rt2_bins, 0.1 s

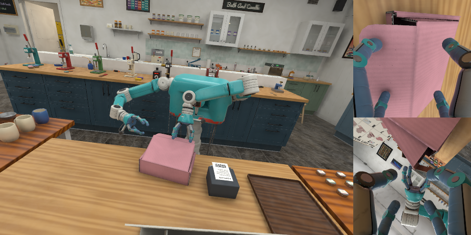R 476 -247 954, 27 95 -17, -94 30 17, 58, tips 0 -36 123, 36 0 123, 0 36 123, -36 0 123. L 484 -13 952, 43 2 -90, 60 74 30, 109, tips 0 61 123, 60 0 123, 0 -61 123, -60 0 124. Base. Camera 1190 99 1387, -89 -20 -41, -26 96 9

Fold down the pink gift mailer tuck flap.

0 131 126 128 117 135 125 115 128 124 128 132 128 128 128 131 128 125 128 128 126 126 127 128 126 125 15 128 133 128 133 128 128 128 123 128 123 128 128 128 128 128
